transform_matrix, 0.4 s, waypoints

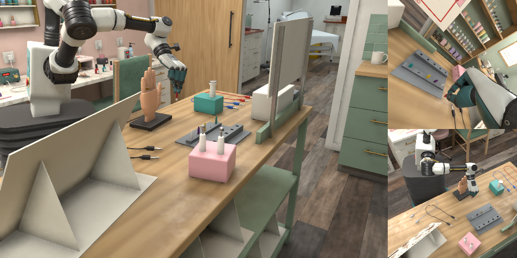R 416 -507 178, -11 -18 -98, 34 -93 14, 0, tips 14 39 125, 17 51 126, 6 46 63, -10 42 56, -22 42 51. Base. Camera -127 -1580 503, 46 80 -38, 87 -50 1
matrix: 0.935 0.338 -0.110 0.416 0.316 -0.931 -0.183 -0.507 -0.164 0.137 -0.977 0.178; gripper: 0.000; thumb: 0.014 0.039 0.125; index: 0.017 0.051 0.126; middle: 0.006 0.046 0.063; ring: -0.010 0.042 0.056; little: -0.022 0.042 0.051
base: 0.000 0.000 0.000

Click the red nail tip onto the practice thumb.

matrix: 0.932 0.340 -0.123 0.411 0.315 -0.931 -0.186 -0.504 -0.177 0.134 -0.975 0.180; thumb: 0.019 0.064 0.114; index: 0.022 0.026 0.114; middle: 0.006 0.046 0.062; ring: -0.010 0.041 0.057; little: -0.021 0.042 0.051
